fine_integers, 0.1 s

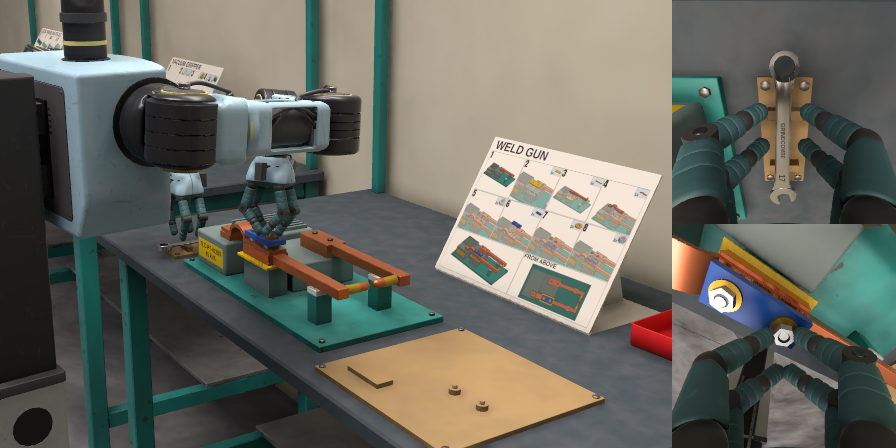R 415 71 131, -15 -8 -99, 47 -88 0, 13, tips 19 -15 130, 19 15 131, -19 6 127, -19 -7 128. L 449 426 40, 0 0 -100, 11 99 0, 27, tips 19 22 131, 19 -22 131, -19 -22 131, -19 22 131. Base. Camera -526 -1288 611, 61 75 -27, 78 -63 1
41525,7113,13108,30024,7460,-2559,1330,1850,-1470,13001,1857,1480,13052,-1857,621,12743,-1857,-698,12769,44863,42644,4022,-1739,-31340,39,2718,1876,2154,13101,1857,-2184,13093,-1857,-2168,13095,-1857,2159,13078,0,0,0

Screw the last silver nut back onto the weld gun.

41312,8236,13149,31313,-3045,-2730,0,1849,-823,12788,1857,274,12606,-1857,355,12602,-1857,-422,12630,44858,42653,4017,-1739,-31340,29,2750,1875,2176,13106,1857,-2249,13140,-1857,-2234,13143,-1857,2218,13164,8,-20,-1
